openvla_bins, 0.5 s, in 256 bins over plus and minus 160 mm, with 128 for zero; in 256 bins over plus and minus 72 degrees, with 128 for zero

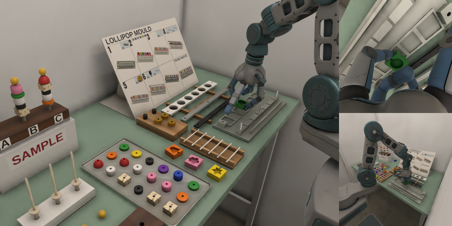R 273 -39 1108, -9 84 54, -78 -40 49, 35, tips 0 -21 158, 129 0 133, 0 32 161, 23 0 98. Base. Camera 1434, 4 -85 -52

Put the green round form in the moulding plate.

128 136 132 129 127 128 32 128 128 128 128 128 128 128 128 128 128 128 128 128 128 128
